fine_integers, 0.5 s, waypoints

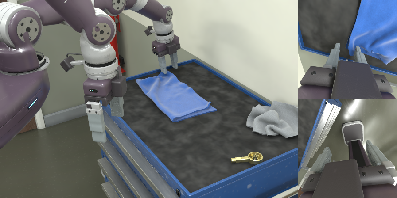R 345 65 225, 0 0 -100, 0 -100 0, 94. L 295 744 41, 5 13 -99, -66 -74 -13, 40. Camera 685 -619 708, -29 82 -49, 95 30 -6
34468,6465,22489,31391,-1,-33,9400,29463,74376,4090,-28048,10700,-55,4016

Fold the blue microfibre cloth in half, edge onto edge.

34429,6426,22504,31383,6,-26,9400,28297,73065,5726,-28063,10709,-64,4016
